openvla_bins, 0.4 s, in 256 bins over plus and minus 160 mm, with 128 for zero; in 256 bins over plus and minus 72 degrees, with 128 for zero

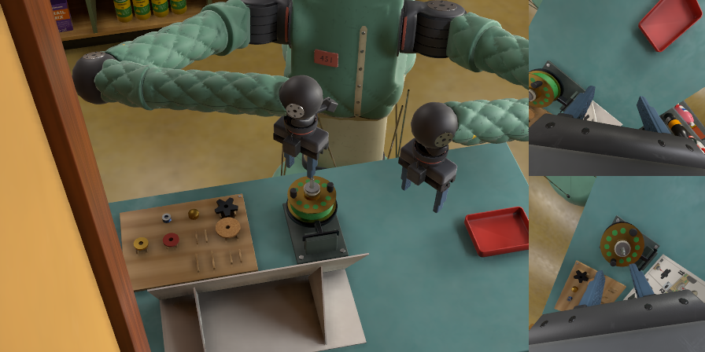R 80 -21 1773, 3 66 75, 82 42 -40, 45. L 331 40 1695, 3 66 75, 68 54 -50, 75. Camera 1514, -4 -66 -75

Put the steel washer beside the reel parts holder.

147 147 156 129 132 132 103 128 128 128 128 128 128 174
